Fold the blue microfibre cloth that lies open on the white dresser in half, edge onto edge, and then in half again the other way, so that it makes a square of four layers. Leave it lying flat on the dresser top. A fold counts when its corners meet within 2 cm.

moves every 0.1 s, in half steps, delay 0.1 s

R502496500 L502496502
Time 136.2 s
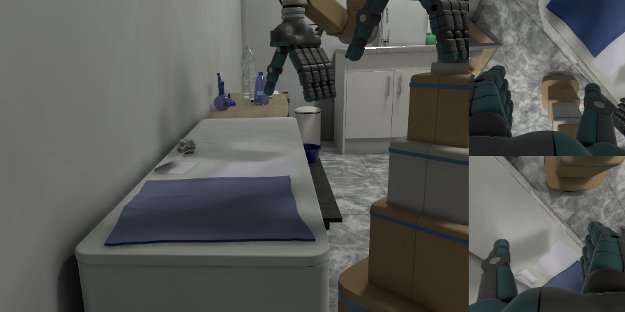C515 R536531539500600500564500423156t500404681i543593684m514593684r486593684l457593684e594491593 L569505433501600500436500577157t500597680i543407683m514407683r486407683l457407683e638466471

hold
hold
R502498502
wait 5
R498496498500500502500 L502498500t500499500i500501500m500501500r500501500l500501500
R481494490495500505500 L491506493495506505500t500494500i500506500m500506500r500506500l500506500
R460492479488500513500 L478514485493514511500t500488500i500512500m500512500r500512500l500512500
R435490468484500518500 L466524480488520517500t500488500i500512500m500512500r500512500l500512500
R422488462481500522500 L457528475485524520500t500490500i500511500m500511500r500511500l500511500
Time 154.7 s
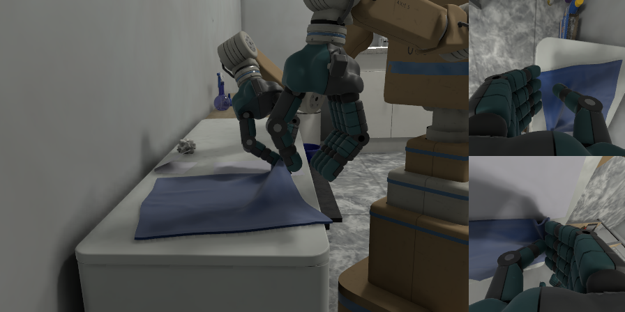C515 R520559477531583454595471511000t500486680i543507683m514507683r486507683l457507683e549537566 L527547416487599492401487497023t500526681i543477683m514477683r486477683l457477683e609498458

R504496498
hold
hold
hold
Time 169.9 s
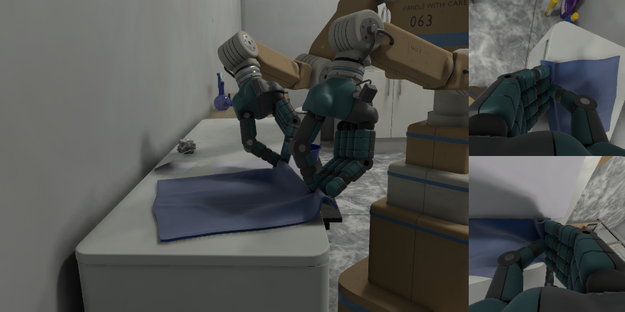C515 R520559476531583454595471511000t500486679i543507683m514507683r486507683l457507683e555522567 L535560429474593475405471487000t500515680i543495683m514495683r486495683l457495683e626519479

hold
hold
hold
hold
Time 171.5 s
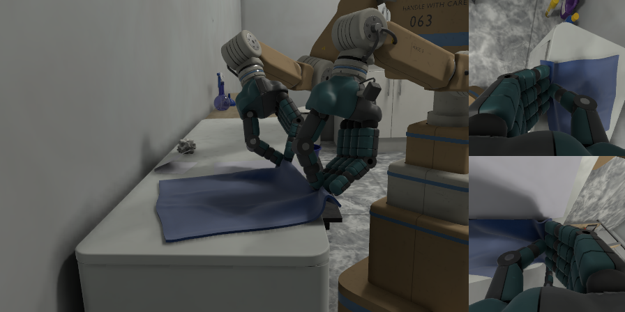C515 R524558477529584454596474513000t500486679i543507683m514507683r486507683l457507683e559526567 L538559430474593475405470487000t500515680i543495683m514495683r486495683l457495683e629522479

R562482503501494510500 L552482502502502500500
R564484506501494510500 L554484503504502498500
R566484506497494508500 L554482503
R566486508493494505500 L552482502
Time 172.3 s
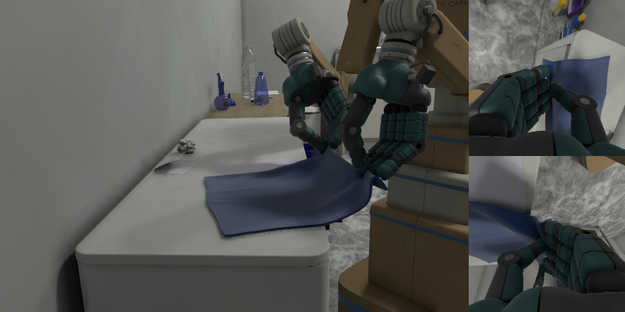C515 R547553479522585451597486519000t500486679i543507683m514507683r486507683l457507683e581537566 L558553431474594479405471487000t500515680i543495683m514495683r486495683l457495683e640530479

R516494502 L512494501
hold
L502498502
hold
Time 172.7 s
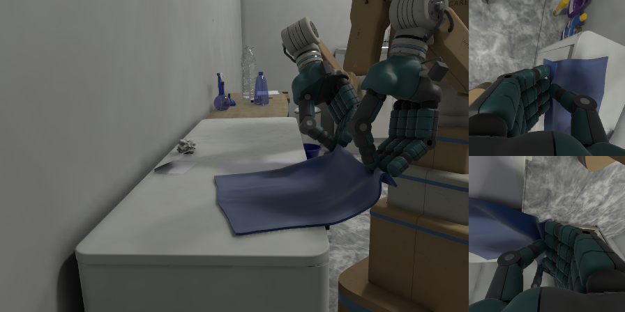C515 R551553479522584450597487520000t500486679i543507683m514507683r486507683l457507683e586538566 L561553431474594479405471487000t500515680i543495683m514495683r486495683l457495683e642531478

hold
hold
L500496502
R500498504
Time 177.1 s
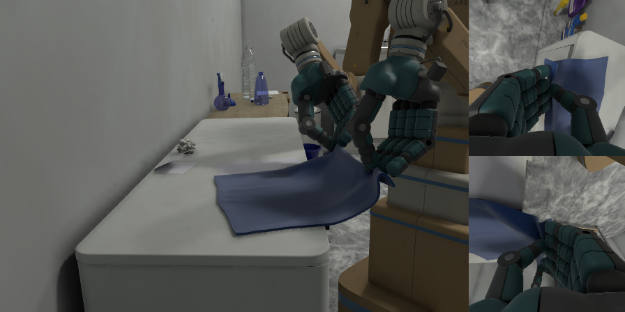C515 R551553480522584450597487520000t500486679i543507683m514507683r486507683l457507683e586538566 L560553431474594479405471487000t500515680i543495683m514495683r486495683l457495683e641531478

hold
hold
hold
hold
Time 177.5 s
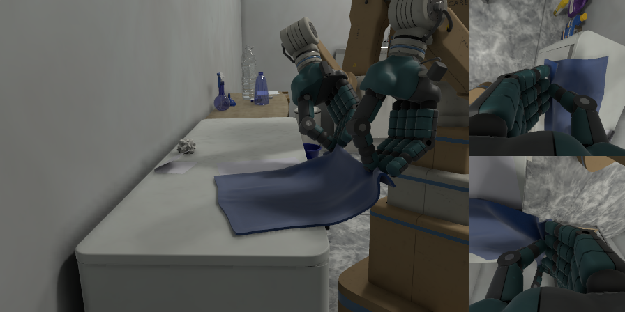C515 R551553480522584450597487520000t500486679i543507683m514507683r486507683l457507683e586538566 L560553431474594479405471487000t500515680i543495683m514495683r486495683l457495683e641531478

hold
hold
hold
hold
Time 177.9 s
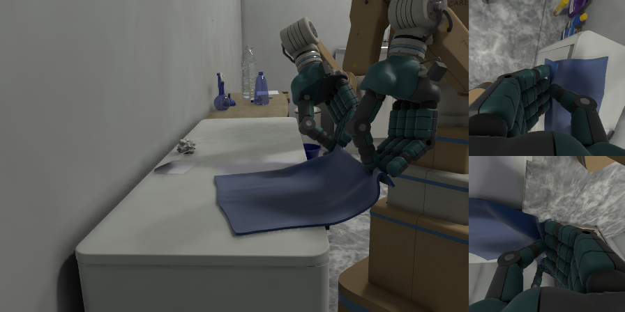C515 R551553480522584450597487520000t500486679i543507683m514507683r486507683l457507683e586538566 L560553431474594479405471487000t500515680i543495683m514495683r486495683l457495683e641531478

hold
hold
R488490499503500504500 L488492499502500500500
R470484496507502509500 L472486497504500500500
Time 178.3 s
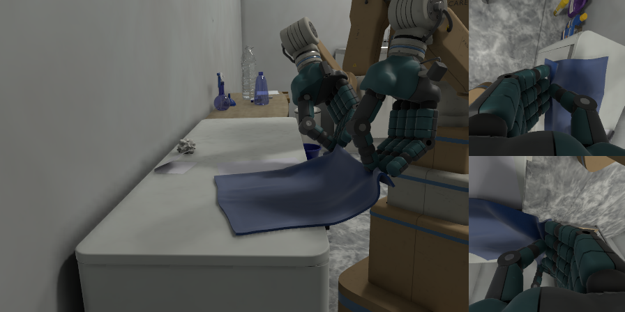C515 R551553480522584450597487520000t500486679i543507683m514507683r486507683l457507683e586538566 L560553431474594479405471487000t500515680i543495683m514495683r486495683l457495683e641531478

R452480494508502513500 L457480493504500500500
R442480495510502515500 L446480494504500500500
R434478492512502516500 L438480493506502503500
R433480490512504518500 L437482490506502503500
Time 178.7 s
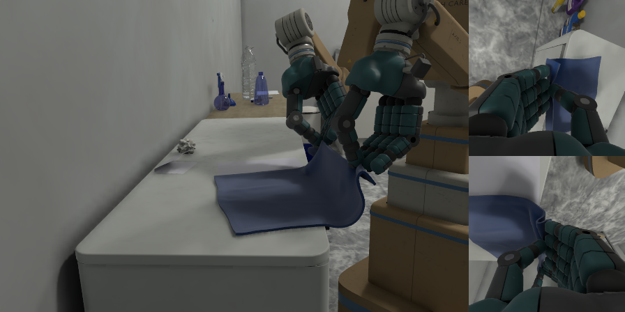C515 R542550478514588455598494519000t500486679i543507683m514507683r486507683l457507683e578534563 L551550429474595483405471486000t500515680i543495683m514495683r486495683l457495683e635525474

R433484490509506523500 L435484488505500507500
R435490490505506529500 L435486488503500512500
R435494490504506533500 L437492488502502514500
R433498488504508533500 L437496488500502516500
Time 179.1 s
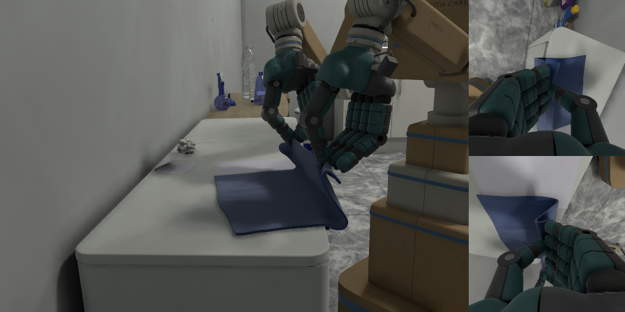C515 R526547476499592461598508516000t500486679i543507683m514507683r486507683l457507683e571528558 L537548427470595487406468485000t500515680i543495683m514495683r486495683l457495683e627515469

R437500486504506531500 L441498487500502516500
R445502489503506529500 L449500490500500514500
R457500493501504522500 L461498491501500510500
R470498496502504516500 L474498495501500508500
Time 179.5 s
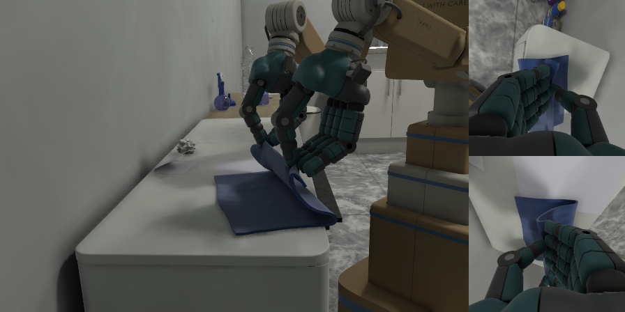C515 R512548473478591465595528512000t500486679i543507683m514507683r486507683l457507683e572526555 L524548424461592488410460485000t500515680i543495683m514495683r486495683l457495683e622508467

R486498500 L488496499
hold
R502496502
hold
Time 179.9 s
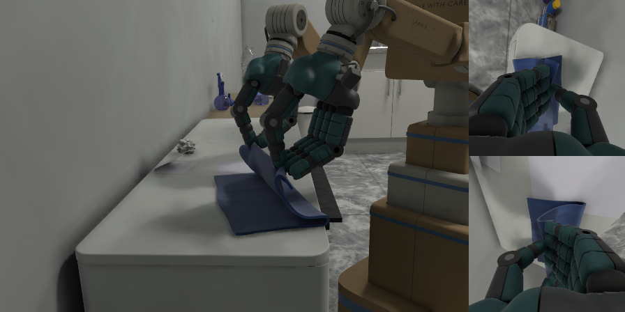C515 R508548472471590466593534511000t500486679i543507683m514507683r486507683l457507683e572526554 L520548423458590489411457485000t500515680i543495683m514495683r486495683l457495683e621505466

hold
hold
hold
hold
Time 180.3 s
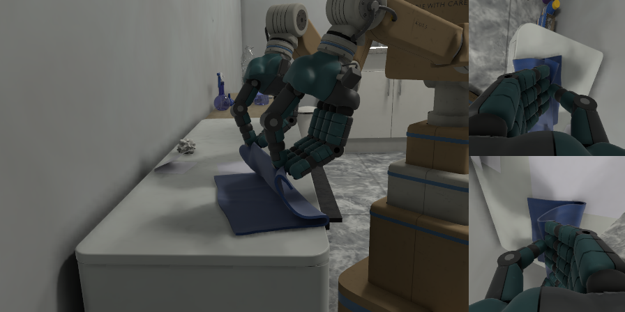C515 R508548472471590466593535511000t500486679i543507683m514507683r486507683l457507683e572526554 L520548423458590489411457485000t500515680i543495683m514495683r486495683l457495683e621506466

hold
hold
hold
hold
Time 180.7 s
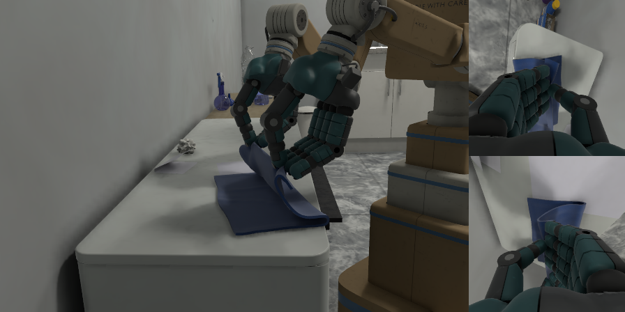C515 R508548472471589466593535511000t500486679i543507683m514507683r486507683l457507683e572526554 L520548423458590489411457485000t500515680i543495683m514495683r486495683l457495683e621506466

hold
hold
hold
hold
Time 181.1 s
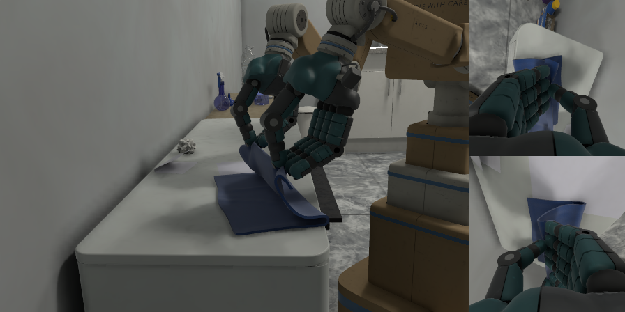C515 R508548472471590466593535511000t500486679i543507683m514507683r486507683l457507683e572526554 L520548423458590489411457485000t500515679i543495683m514495683r486495683l457495683e621506466

hold
hold
hold
hold
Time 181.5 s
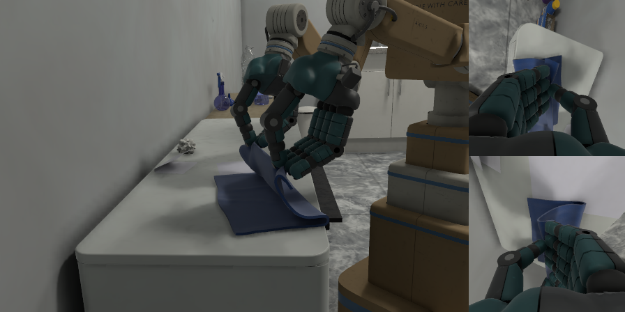C515 R508548472471590466593535511000t500486679i543507683m514507683r486507683l457507683e572526554 L520548423458590489411457485000t500515680i543495683m514495683r486495683l457495683e621506466

hold
hold
hold
hold
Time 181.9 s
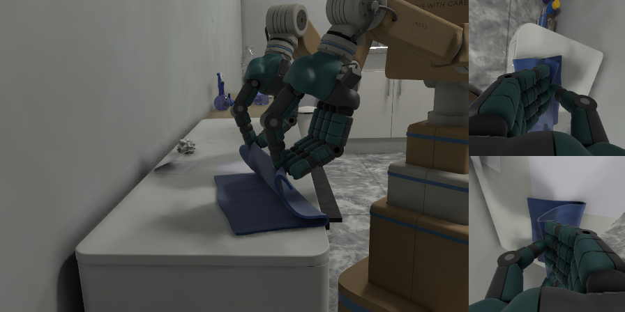C515 R508548472471590466593535511000t500486679i543507683m514507683r486507683l457507683e572526554 L520548423458590489411457485000t500515679i543495683m514495683r486495683l457495683e621506466

hold
hold
hold
hold
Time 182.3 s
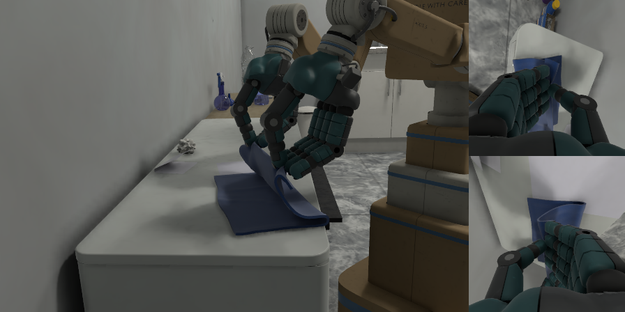C515 R508548472471590466593535511000t500486679i543507683m514507683r486507683l457507683e572526554 L520548423458590489411457485000t500515680i543495683m514495683r486495683l457495683e621506466

hold
hold
hold
hold
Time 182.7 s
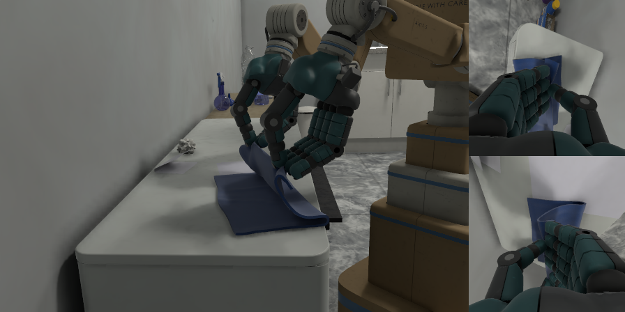C515 R508548472471590466593535511000t500486679i543507683m514507683r486507683l457507683e572526554 L520548423458590489411457485000t500515680i543495683m514495683r486495683l457495683e621506466

hold
hold
hold
hold
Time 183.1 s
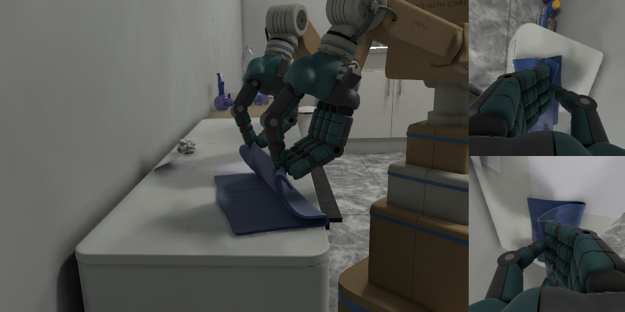C515 R508548472471590466593535511000t500486679i543507683m514507683r486507683l457507683e572526554 L520548423458590489411457485000t500515680i543495683m514495683r486495683l457495683e621506466

hold
hold
hold
hold
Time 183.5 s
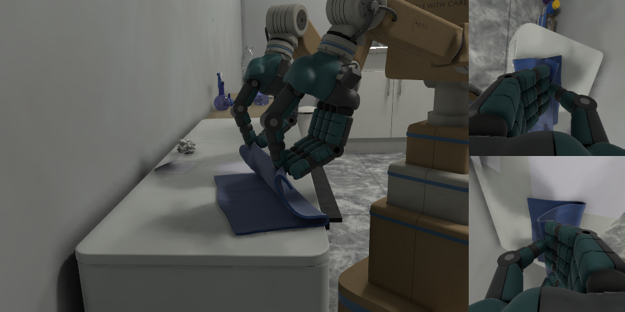C515 R508548472471590466593535511000t500486679i543507683m514507683r486507683l457507683e572526554 L520548423458590489411457485000t500515679i543495683m514495683r486495683l457495683e621506466

hold
hold
hold
hold
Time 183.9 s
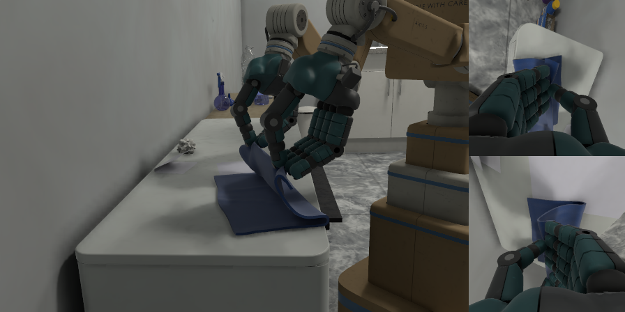C515 R508548472471590466593535511000t500486679i543507683m514507683r486507683l457507683e572526554 L520548423458590489411457485000t500515680i543495683m514495683r486495683l457495683e621506466

hold
hold
hold
hold
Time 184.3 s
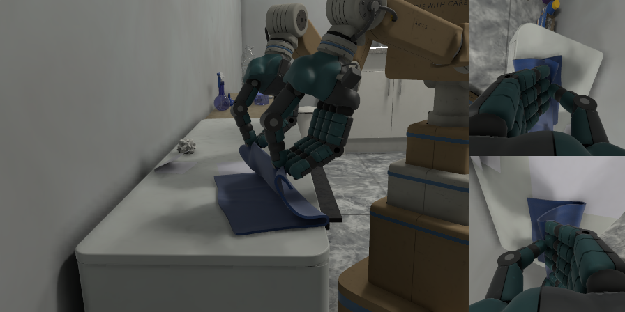C515 R508548472471590466593535511000t500486679i543507683m514507683r486507683l457507683e572526554 L520548423458590489411457485000t500515680i543495683m514495683r486495683l457495683e621506466

hold
hold
hold
hold
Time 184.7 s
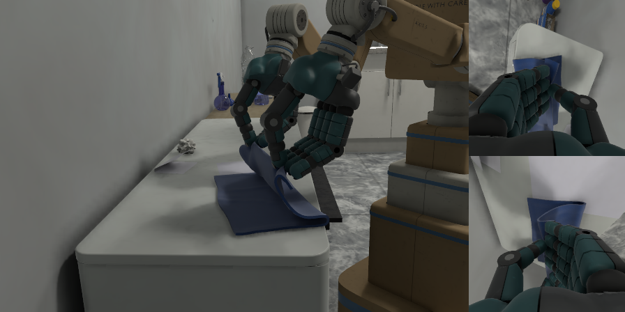C515 R508548472471590466593535511000t500486679i543507683m514507683r486507683l457507683e572526554 L520548423458590489411457485000t500515679i543495683m514495683r486495683l457495683e621506466

hold
hold
hold
hold
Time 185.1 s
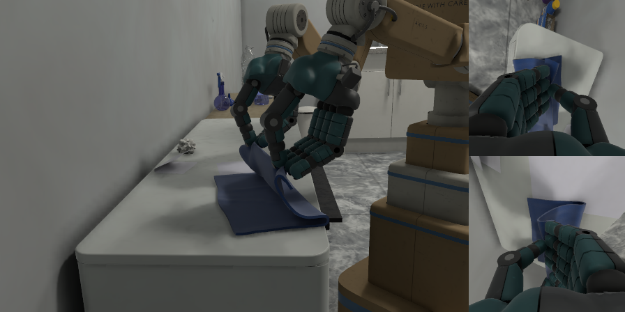C515 R508548472471590466593535511000t500486679i543507683m514507683r486507683l457507683e572526554 L520548423458590489411457485000t500515680i543495683m514495683r486495683l457495683e621506466

hold
hold
hold
hold
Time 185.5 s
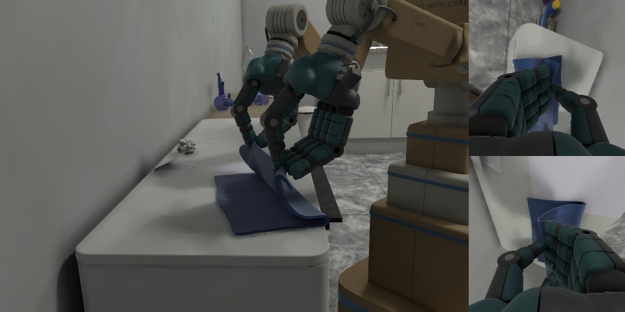C515 R508548472471590466593535511000t500486679i543507683m514507683r486507683l457507683e572526554 L520548423458590489411457485000t500515680i543495683m514495683r486495683l457495683e621506466

hold
hold
hold
hold
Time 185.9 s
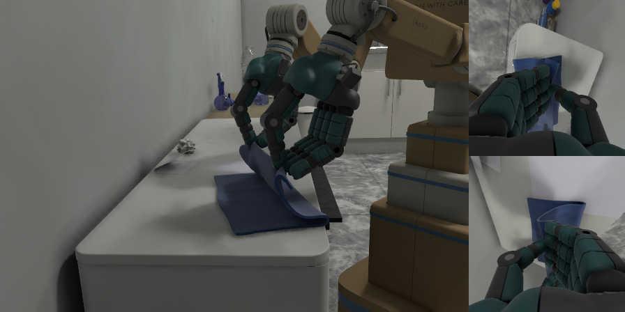C515 R508548472471590466593535511000t500486679i543507683m514507683r486507683l457507683e572526554 L520548423458590489411457485000t500515679i543495683m514495683r486495683l457495683e621506466

hold
hold
hold
hold
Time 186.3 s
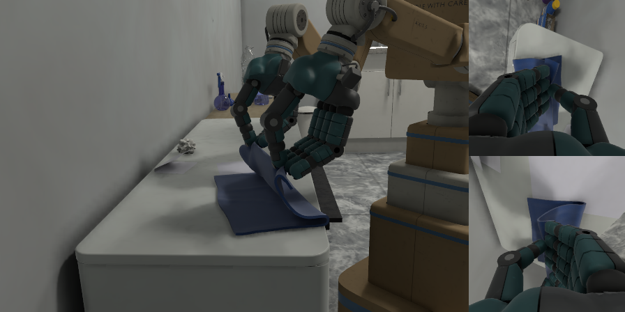C515 R508548472471590466593535511000t500486679i543507683m514507683r486507683l457507683e572526554 L520548423458590489411457485000t500515680i543495683m514495683r486495683l457495683e621506466

hold
hold
hold
hold
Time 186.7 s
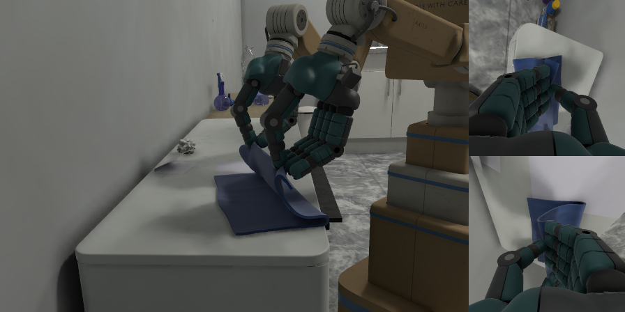C515 R508548472471590466593535511000t500486679i543507683m514507683r486507683l457507683e572526554 L520548423458590489411457485000t500515679i543495683m514495683r486495683l457495683e621506466

hold
hold
hold
hold
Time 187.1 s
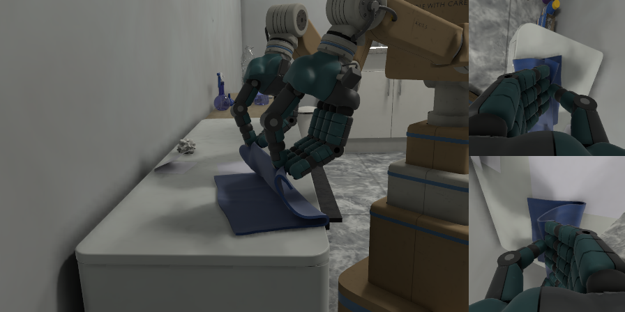C515 R508548472471590466593535511000t500486679i543507683m514507683r486507683l457507683e572526554 L520548423458590489411457485000t500515679i543495683m514495683r486495683l457495683e621506466

hold
hold
hold
hold
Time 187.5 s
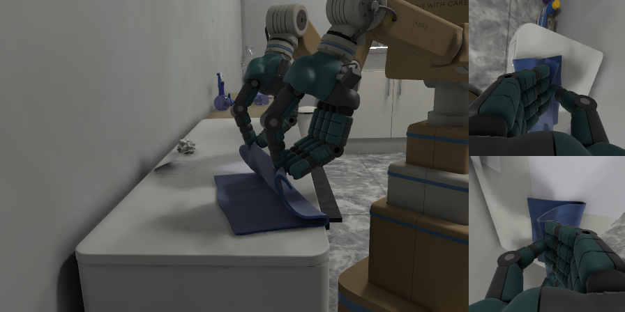C515 R508548472471590466593535511000t500486679i543507683m514507683r486507683l457507683e572526554 L520548423458590489411457485000t500515679i543495683m514495683r486495683l457495683e621506466

hold
hold
R508492503498500500500 L508490503
R512484503498498498500 L513484506498502502500
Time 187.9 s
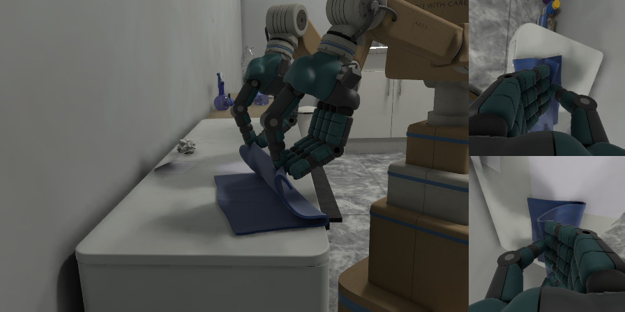C515 R508548472471589466593535511000t500486679i543507683m514507683r486507683l457507683e572526554 L520548423458590489411457485000t500515679i543495683m514495683r486495683l457495683e621506466

R518478504497498494500 L521478507
R522474505497498494500 L525476507498500500500
R526478505497498494500 L527476507
R526484503 L529486510
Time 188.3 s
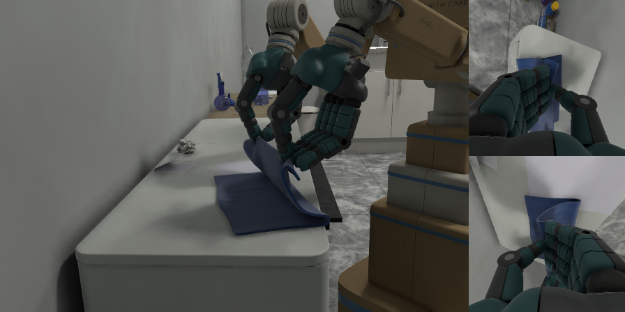C515 R511545473474590464594532511000t500486679i543507683m514507683r486507683l457507683e572526555 L523544424458590488411456486000t500515679i543495683m514495683r486495683l457495683e624509466

R514498502500500500500 L519500506
R500512500500502504500 L508510501
R490518499499502506500 L492516499
R486518498499500508500 L484516498
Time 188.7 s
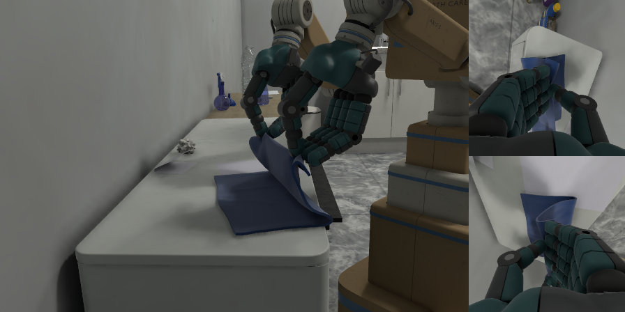C515 R513544473474589463594532511000t500486679i543507683m514507683r486507683l457507683e574527554 L527544425458590487411456486000t500515680i543495683m514495683r486495683l457495683e626512467

R486512496499500506500 L484512500
R490508499500502504500 L490508501
L496502502
R500498502500500502500
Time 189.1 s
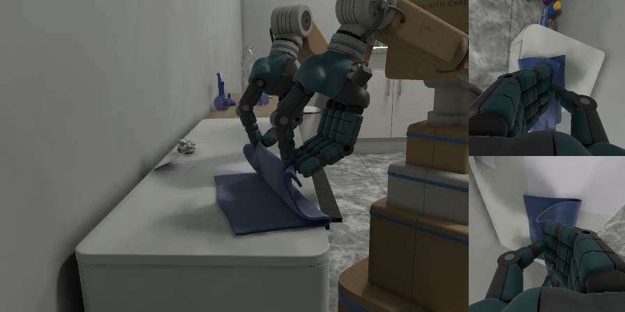C515 R510548472471588463593535510000t500486679i543507683m514507683r486507683l457507683e575528555 L524548424458590488411457486000t500515679i543495683m514495683r486495683l457495683e624510467

hold
hold
hold
hold
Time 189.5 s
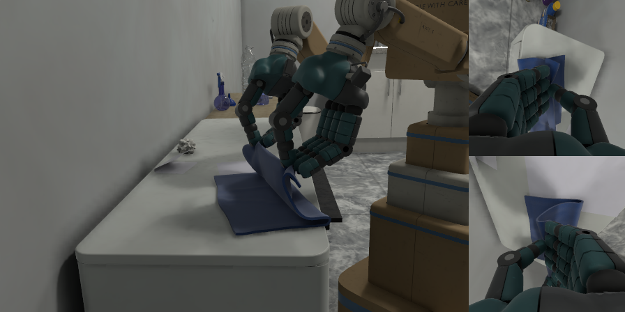C515 R510548472470588463593536510000t500486679i543507683m514507683r486507683l457507683e575528555 L523548424458590488411456486000t500515679i543495683m514495683r486495683l457495683e624510467

R508490503500500496500 L508490503
R514482504499500494500 L514484504
R518476504499498492500 L520480504
R522478505501498488500 L522480505
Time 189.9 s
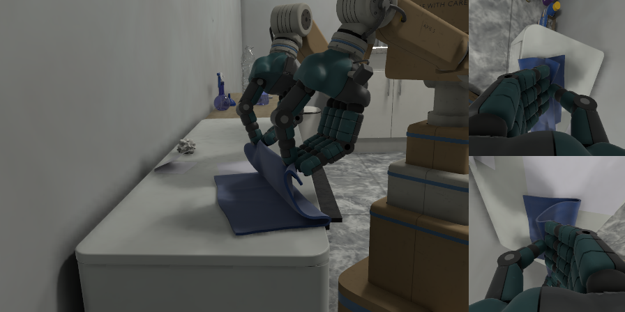C515 R511547472472589463594534510000t500486679i543507683m514507683r486507683l457507683e574528555 L524547424458590487411456486000t500515679i543495683m514495683r486495683l457495683e625511467

R524482505501498490500 L524484505
R524490505501498494500 L524488505
R522494505500500496500 L522494505
R518496504500500496500 L516496504
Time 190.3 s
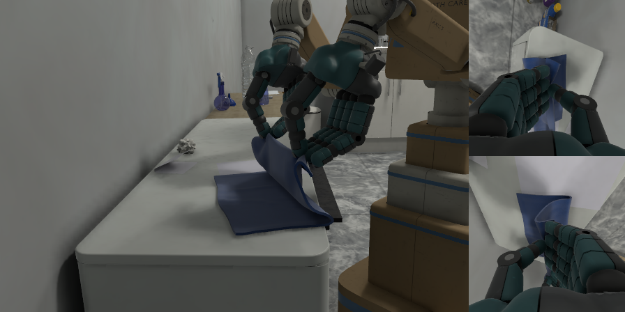C515 R516544473478590463595528511000t500486679i543507683m514507683r486507683l457507683e573527554 L529544425458590487411456486000t500515679i543495683m514495683r486495683l457495683e627514467

R512496503 L510496503
hold
hold
hold
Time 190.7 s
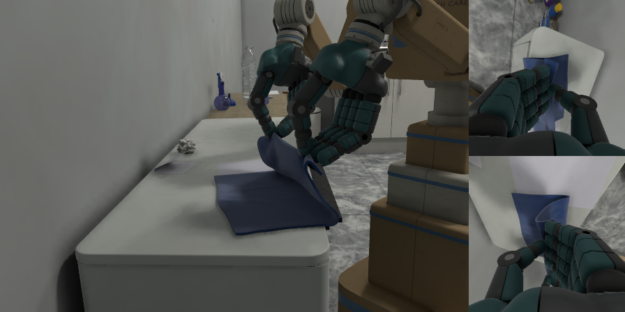C515 R518544473480591463596526511000t500486679i543507683m514507683r486507683l457507683e574527554 L531544425458590488411456486000t500515679i543495683m514495683r486495683l457495683e629515467

hold
hold
hold
hold
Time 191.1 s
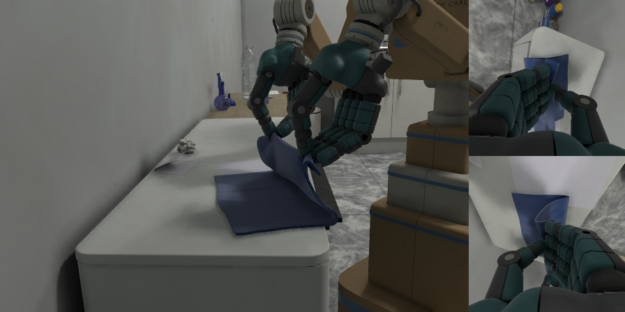C515 R518544473480591463596526511000t500486679i543507683m514507683r486507683l457507683e574527554 L531544425458590488411456486000t500515679i543495683m514495683r486495683l457495683e629515467

hold
hold
hold
hold
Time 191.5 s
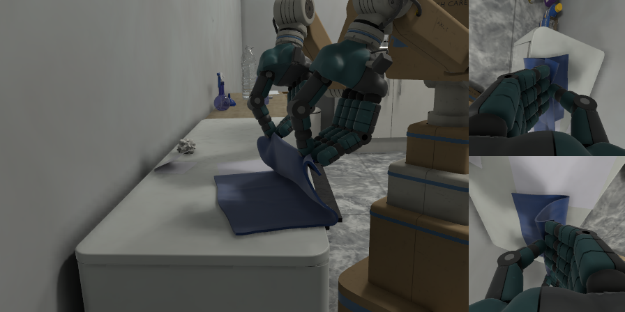C515 R518544473480591463596526511000t500486679i543507683m514507683r486507683l457507683e574527554 L531544425458590488411456486000t500515679i543495683m514495683r486495683l457495683e629515467

R494504501504500502500 L494502501500500502500
R484510500507500505500 L486510498502500502500
R476518497509500505500 L478516497504500502500
R474522497509502505500 L472518497502500504500
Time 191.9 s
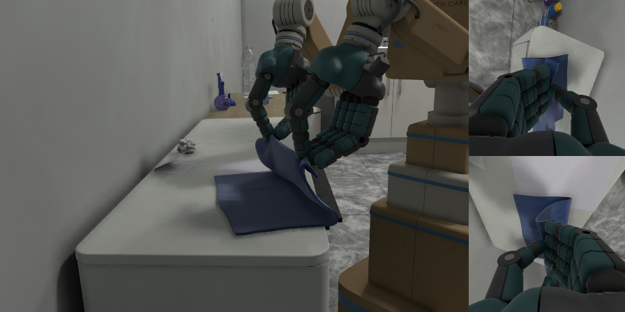C515 R516545473478592466595527512000t500486679i543507683m514507683r486507683l457507683e574526553 L529546425457590488411456486000t500515679i543495683m514495683r486495683l457495683e628514467

R474524497509502507500 L474522497501502506500
R474524497509502507500 L476526497501502506500
R478524497509502505500 L480524498501500506500
R480522496509502505500 L482522498501500506500
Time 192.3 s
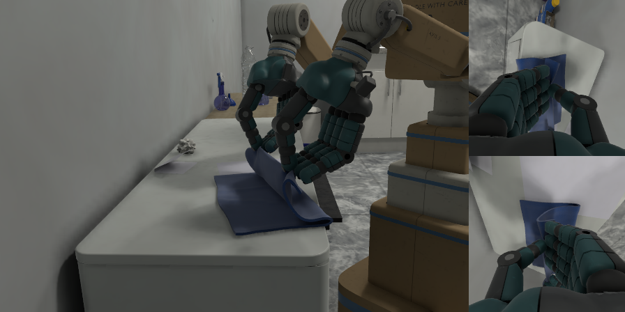C515 R510551472474593473595530513000t500486679i543507683m514507683r486507683l457507683e572524551 L523551424455589490413454486000t500515679i543495683m514495683r486495683l457495683e626512467

R484516498507502505500 L486518498501500506500
R490510499503502504500 L492510499
R496504502 L498502502500500504500
hold
